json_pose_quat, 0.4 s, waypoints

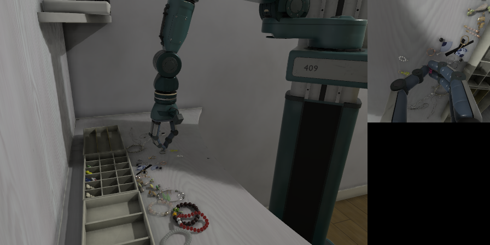R 309 -383 805, 3 -4 -100, 85 -52 5, 0, tips 0 -6 122, 10 6 123, -10 6 123. Camera 898 -28 1130, -84 -42 -35, -45 89 1
{"arm": {"position": [0.309, -0.383, 0.805], "rotation": [0.024, 0.872, 0.489, 0.004], "gripper": 0.000, "thumb": [0.000, -0.006, 0.122], "index": [0.010, 0.006, 0.123], "middle": [-0.010, 0.006, 0.123]}}

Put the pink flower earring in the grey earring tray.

{"arm": {"position": [0.344, -0.446, 0.817], "rotation": [0.121, 0.904, 0.409, 0.024], "thumb": [0.000, 0.000, 0.119], "index": [0.010, 0.001, 0.121], "middle": [-0.010, 0.001, 0.121]}}
